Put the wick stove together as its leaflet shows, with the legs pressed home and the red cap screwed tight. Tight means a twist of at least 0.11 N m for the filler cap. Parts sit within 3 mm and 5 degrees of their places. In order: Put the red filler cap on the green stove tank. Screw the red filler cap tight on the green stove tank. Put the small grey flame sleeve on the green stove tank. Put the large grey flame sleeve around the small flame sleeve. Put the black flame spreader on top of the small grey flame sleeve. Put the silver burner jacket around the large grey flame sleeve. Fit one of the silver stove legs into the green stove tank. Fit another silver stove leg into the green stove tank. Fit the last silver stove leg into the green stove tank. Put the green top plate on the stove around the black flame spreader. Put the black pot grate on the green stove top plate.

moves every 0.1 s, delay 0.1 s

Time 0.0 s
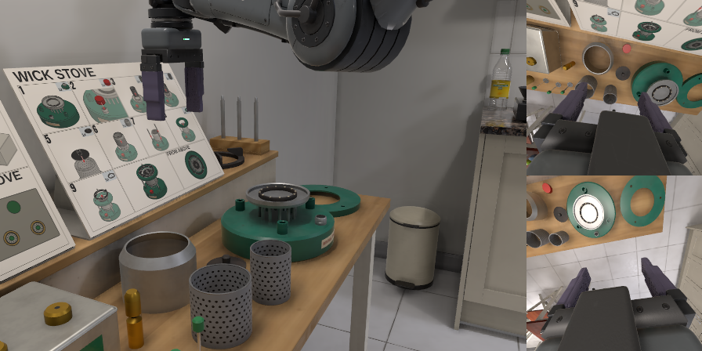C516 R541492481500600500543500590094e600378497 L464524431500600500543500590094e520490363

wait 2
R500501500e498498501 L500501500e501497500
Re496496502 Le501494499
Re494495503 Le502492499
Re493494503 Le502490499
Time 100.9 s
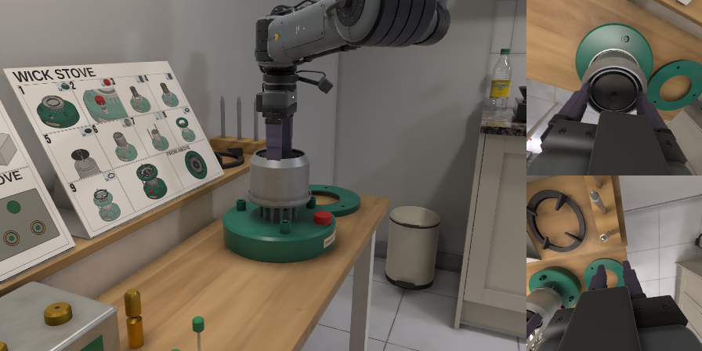C516 R507535565487599505544501590032e586484506 L508550473500600500527500596083e535484390

hold
hold
hold
hold
L500491500
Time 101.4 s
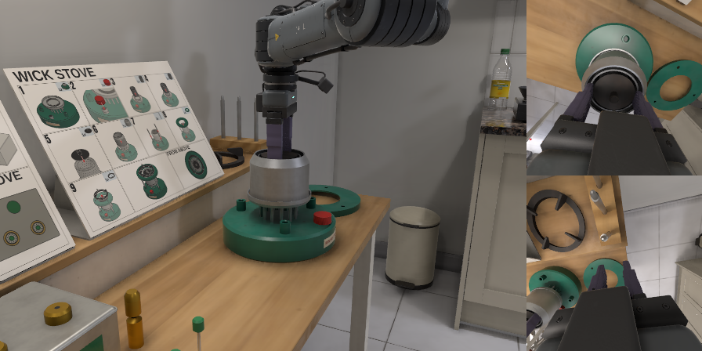C516 R507535565487599505544501590032e586484506 L508550473500600500527500596073e535484390

L500480499500500500521
L497475490
L491476477
L487487464
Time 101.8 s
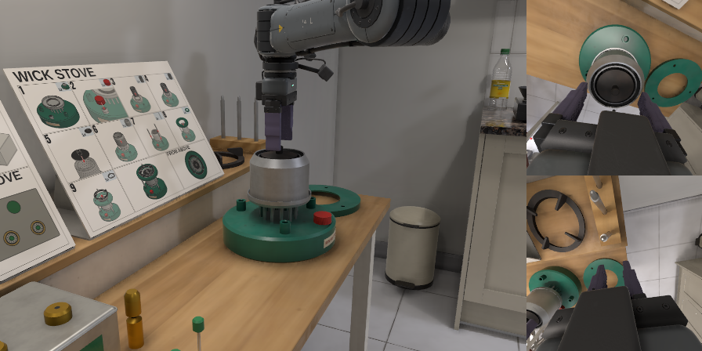C516 R507535565487599505544501590032e586484506 L508545472500600501527499596094e540484390

L485498456
L483503453e523494483
L482503454e523493488
L483504455e521493491
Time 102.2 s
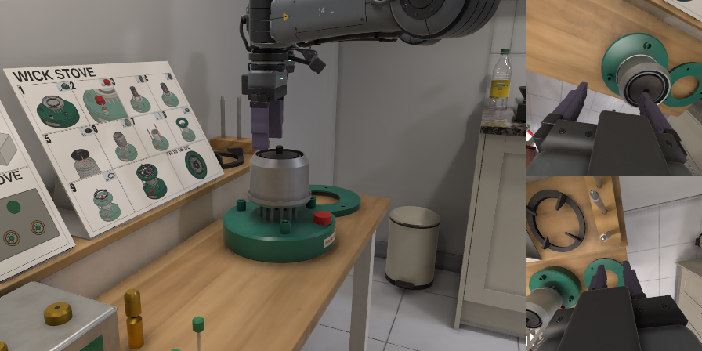C516 R507535565487599505544501590032e586484506 L501540453500600501527499596094e551482382

L483506453e520493495
L483506453e518494500
L483506454e516496504
L483507456
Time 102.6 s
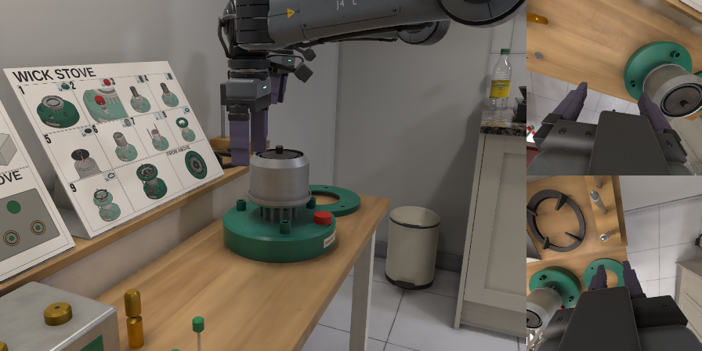C516 R507535565487599505544501590032e586484506 L493543432500600501527499596094e561479381

L485507458
L488505467
L491504477
L494502487
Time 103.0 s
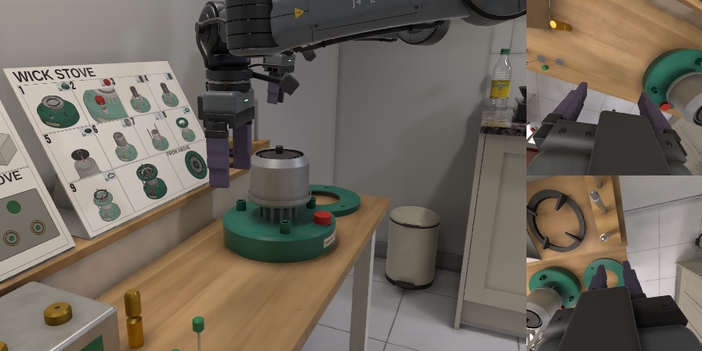C516 R507535565487599505544501590032e586484506 L487545414500600501527499596094e566478386

L498501495
hold
hold
R494506502
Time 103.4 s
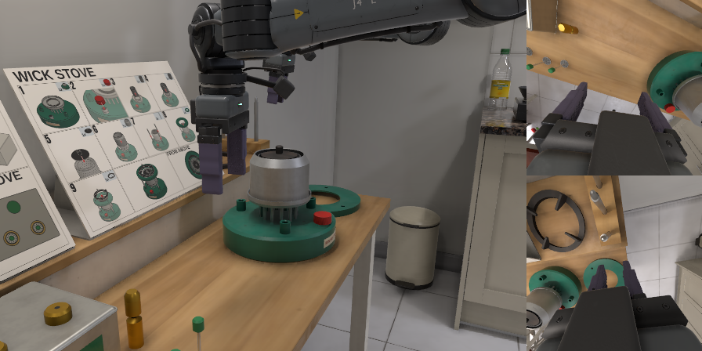C516 R507535565487599505544501590032e586484506 L485546411500600501527500596094e565478387

R487512504
R482515506
R481516507
R482513507
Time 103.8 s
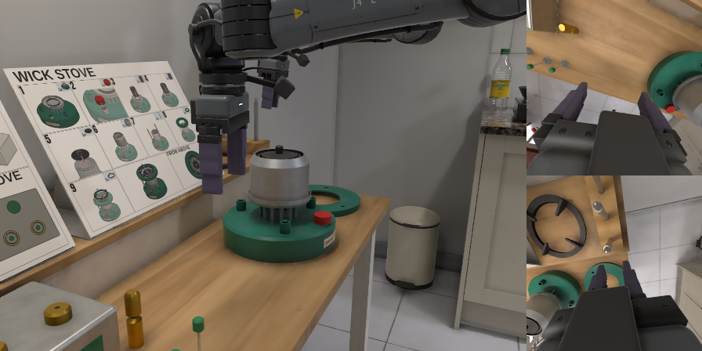C516 R503539567487599505543501590032e582483510 L485546411500600500527500596094e565478386

R483509506
R485507506
R488505506
R494502503
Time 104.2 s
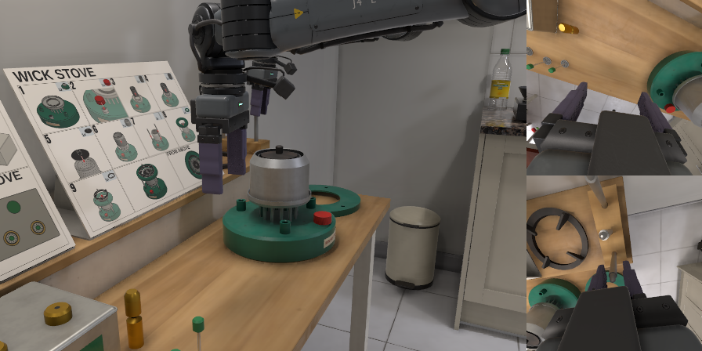C516 R495544570487599505544501590032e575481514 L485546411500600500527500596094e565478386

hold
hold
R500500500501500500468
hold
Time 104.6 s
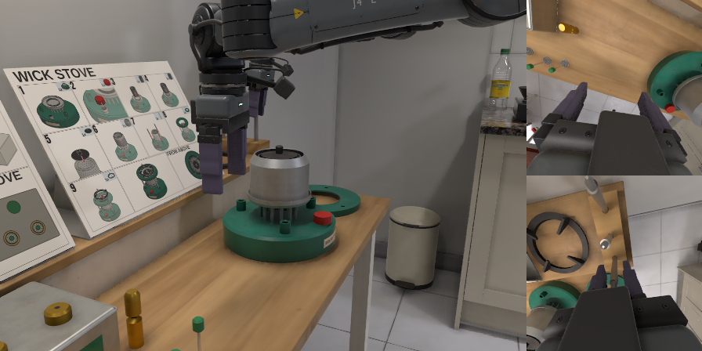C516 R494545570487599505544501590032e574481515 L485546411500600500527500596094e565478386

hold
hold
hold
hold
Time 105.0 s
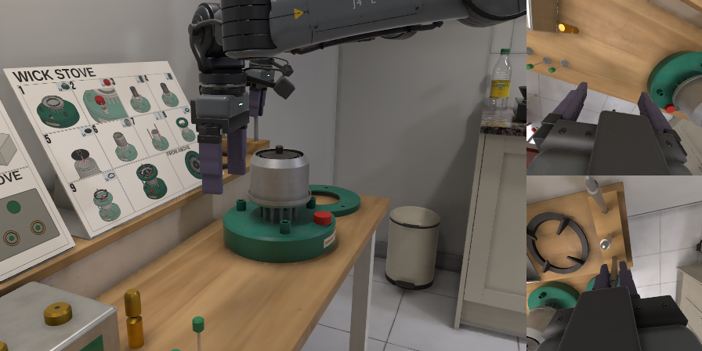C516 R493545570487599506544500590013e574481516 L485546411500600500527500596094e565478387

hold
hold
R500496500
R500489500
R500483501
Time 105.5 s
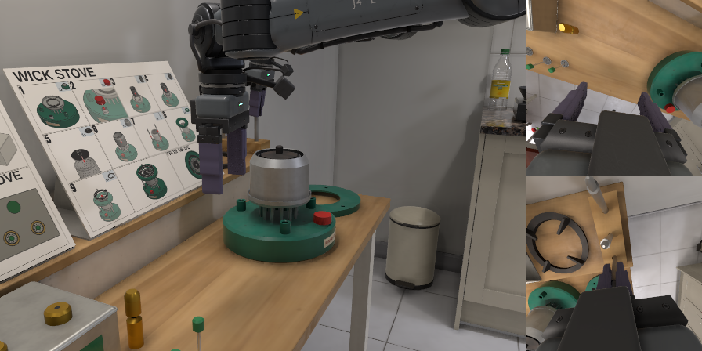C516 R493544570487599506544500590011e574481515 L485546411500600500527500596094e565478387

R500479501
R500479500
R500484500
R500491500
